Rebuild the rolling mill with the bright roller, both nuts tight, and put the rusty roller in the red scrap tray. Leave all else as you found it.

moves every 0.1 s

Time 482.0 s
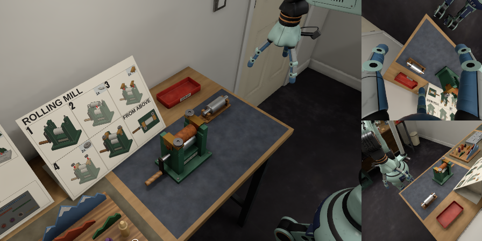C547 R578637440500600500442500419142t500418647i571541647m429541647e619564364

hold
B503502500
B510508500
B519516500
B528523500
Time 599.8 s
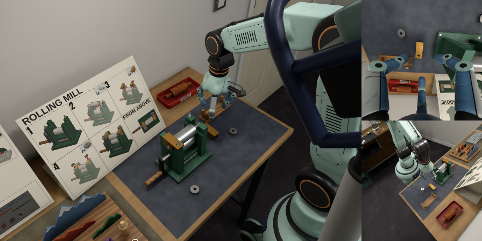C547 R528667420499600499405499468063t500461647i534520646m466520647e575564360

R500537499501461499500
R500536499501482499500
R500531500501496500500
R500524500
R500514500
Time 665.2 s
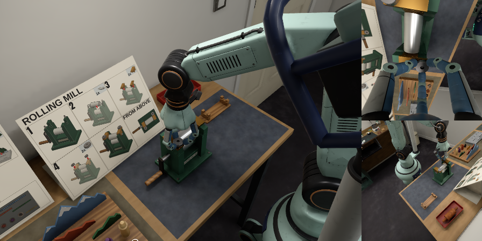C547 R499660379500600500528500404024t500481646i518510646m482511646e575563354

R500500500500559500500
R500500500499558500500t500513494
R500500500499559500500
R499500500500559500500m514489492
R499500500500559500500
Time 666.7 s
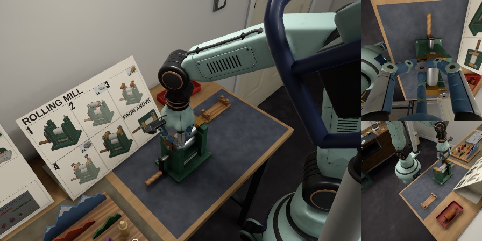C547 R499661379500600500491500600023t500481646i517510646m482510646e575563354

R500500501500560500500
R500499501500559501500
R501500501500557500500
R501500501500543500500
R500500501500528500500
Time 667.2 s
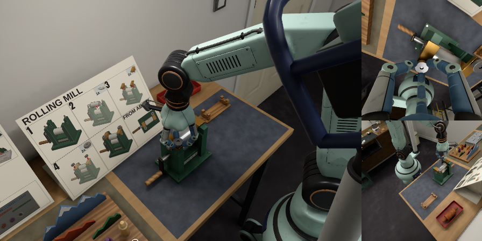C547 R499661379500600500573500568023t500481646i517510646m482510646e575563354

R501499501500521500500i485492492m515491492
R501499500500520500500
R501500500500519500500
R501500500500519500500
R501499500500519500500
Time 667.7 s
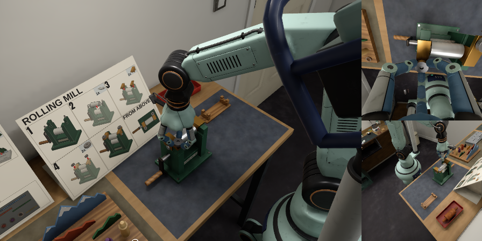C547 R499661379500600500595500532023t500481646i517510646m482510646e575563354

R500499500500519500500
R500500500500519500500
R501500500500520500500
R501499500500520500500
R500499500500518500500
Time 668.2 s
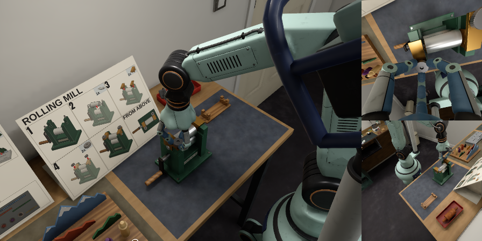C547 R499661379500600500600500496023t500481646i517510646m482510646e575563354

R500500500500511500500
hold
hold
R500499500500498499500t500510496i489494495m512493494
R500499500500494500500t500503499i496498499m504497499
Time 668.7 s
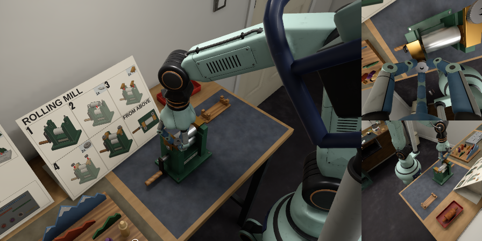C547 R499661379500600500600500492024t500481647i517510646m482510646e575563354

R500500500500475500500t500499500i501500500m499501500
R501500500501456500500t500497500i503501500m498502500
R500500500501447500500t500496500i504502500m497503500
R500500500500445500500
R500500500500446500500i501501500m499501500
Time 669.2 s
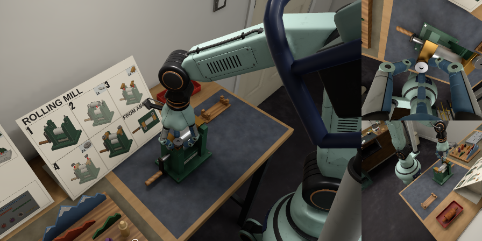C547 R499661379500600500571500570033t500476647i521512646m478512647e575563354

R500500500500446500500t500498500i501500500
R500500500500445500500i501500500
R500500500500445500500
R500500500501445500500i501501500
R500500500501445500500
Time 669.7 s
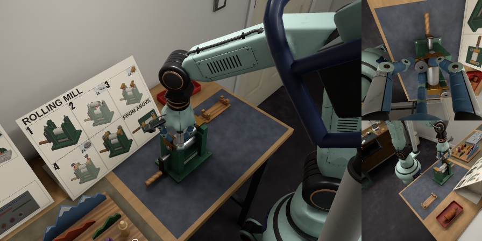C547 R499661379500600500486500599034t500474647i522512646m478513647e575563354

R500500500500446500500
R500500500500446500500
R500500500500446500500
R500500500500446499500
R500500500501446500500
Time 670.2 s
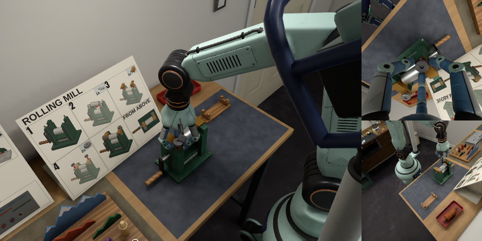C547 R499661379500600500404500529035t500474647i522513646m478513647e575563354

R500500500501445500500
R500500500500445500500
R500500500500446500500
R500500500500445500500
R500500500501445500500
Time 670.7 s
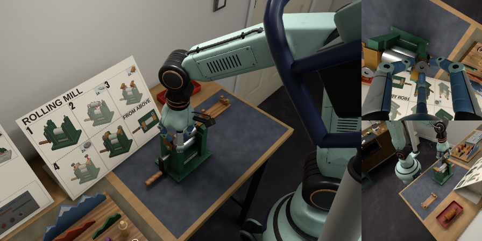C547 R499661379500600500427500432035t500474647i522513646m478513647e575563354

R500500500501445500500
R500500500500450500500
R500500500500469500500
hold
hold
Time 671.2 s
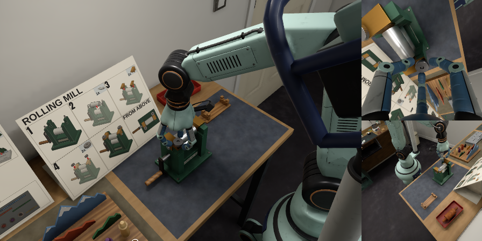C547 R499661379500600500478500403035t500474647i522513646m478513647e575563354

hold
R500500500500501500500t500506500i496498500m504498500
R500500500500502500500
R500500500500503500500t500506500i496498500m504498500
R500500500500508500500i496497500m504497500
R500500500500527500500t500504498i496498498m504497498
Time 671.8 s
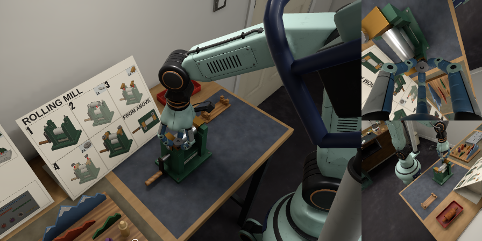C547 R499661379500600500471500404027t500479647i519511647m481511647e575563354

R500500500500547500500t500511494i487493493m513492493
R500500500500557500500t500518491i479489488m521487487
R500500500499558500500t500520490i476488486m523486485
R500499500499559500500m522486486
R499499500500559500500
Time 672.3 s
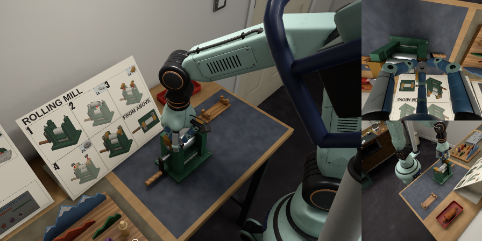C547 R499661379500600500403500475023t500482646i518510646m484511646e575563354

R499499500500557500500
R499499500500559500500
R499499501499558500500
R499499501500558501500
R499499501500558501500
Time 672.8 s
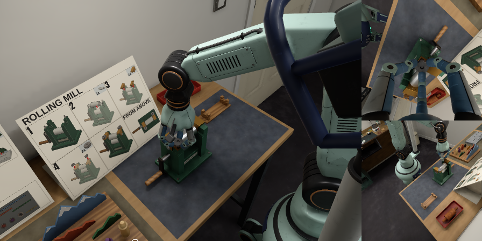C547 R499661379500600499425501567023t500481646i518509646m484510646e575563354

R499499501500555500500
R499499501500542500500
R499499501500528501500i476490486m521485486
R500499501500522501500
R499499501500520500500
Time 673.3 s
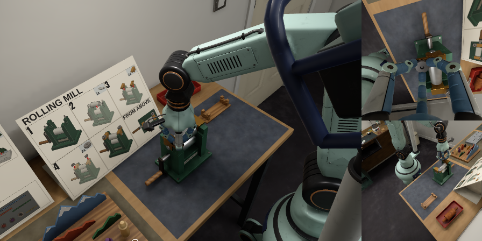C547 R499661379500600500500500600023t500481646i518509646m484511646e575563354

R499499501500515500500
R500500500500494500500i475492486m519483486
hold
hold
hold
hold
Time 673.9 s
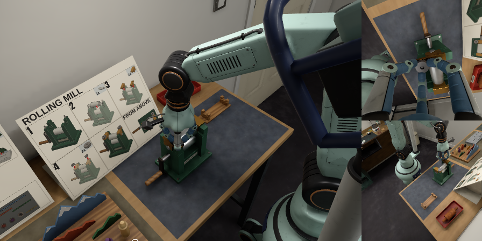C547 R499661379500600500502500600023t500481646i518510646m483510646e575563354

R500500501500508500500
R500500501500515500500
R500500500500517500500
R500500500500517500500i474493486
R500500501500513500500
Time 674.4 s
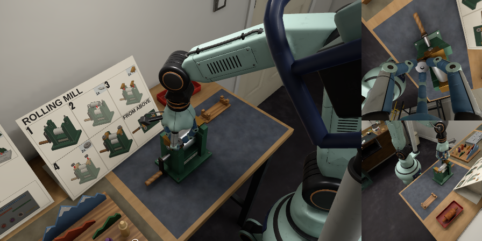C547 R499661379500600500521500598023t500481646i519508646m484511646e575563354

R500500501500509500500m518481487
R500500500500498500500
hold
R500500500500499500500i473494486
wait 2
Rt500513494i481495491m514487491
Rt500504498i494499498m504496498
